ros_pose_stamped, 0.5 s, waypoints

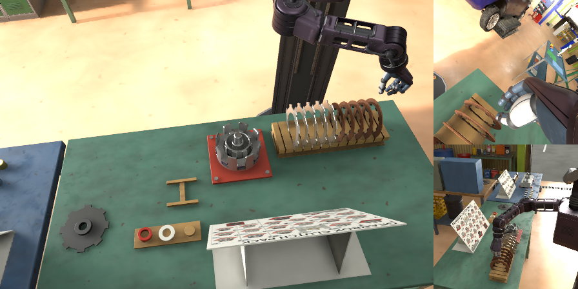R 397 205 210, 6 -16 -99, -32 93 -17, 11, tips 12 28 104, 20 51 106, 5 51 105, -9 34 56, -18 33 50. Base. Camera 1153 -117 912, -56 -17 -81, -20 98 -6
pose: {position: {x: 0.3968, y: 0.2051, z: 0.2099}, orientation: {x: -0.166, y: 0.982, z: -0.084, w: 0.017}}
gripper: {position: 0.0106}
thumb: {thumb_x: 0.0121, thumb_y: 0.0279, thumb_z: 0.1045}
index: {index_x: 0.0203, index_y: 0.0514, index_z: 0.1056}
middle: {middle_x: 0.0049, middle_y: 0.0507, middle_z: 0.1051}
ring: {ring_x: -0.0085, ring_y: 0.0339, ring_z: 0.0556}
little: {little_x: -0.0181, little_y: 0.0327, little_z: 0.0499}
base: {forward: 0.0000, left: 0.0000, turn_left: 0.000}

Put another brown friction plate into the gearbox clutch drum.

pose: {position: {x: 0.3985, y: 0.2085, z: 0.1580}, orientation: {x: -0.158, y: 0.984, z: -0.079, w: 0.013}}
gripper: {position: 0.0102}
thumb: {thumb_x: 0.0122, thumb_y: 0.0279, thumb_z: 0.1045}
index: {index_x: 0.0203, index_y: 0.0515, index_z: 0.1056}
middle: {middle_x: 0.0049, middle_y: 0.0507, middle_z: 0.1050}
ring: {ring_x: -0.0086, ring_y: 0.0339, ring_z: 0.0558}
little: {little_x: -0.0175, little_y: 0.0328, little_z: 0.0493}
base: {forward: 0.0001, left: -0.0001, turn_left: 0.000}
